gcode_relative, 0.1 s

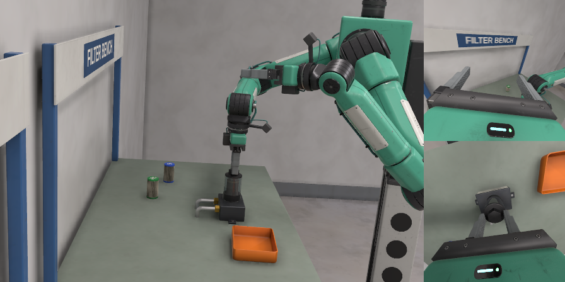R 421 195 979, 0 0 -100, -25 97 0, 43. L 341 459 1317, 95 -29 -8, -30 -95 -9, 110. Camera 152 1788 1468, 21 -95 -24, -97 -23 7

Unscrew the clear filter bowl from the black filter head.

T1 G91 G1 X-0.1 Y0.4 Z-0.5 A0.0 B0.0 C-11.6 S42.7
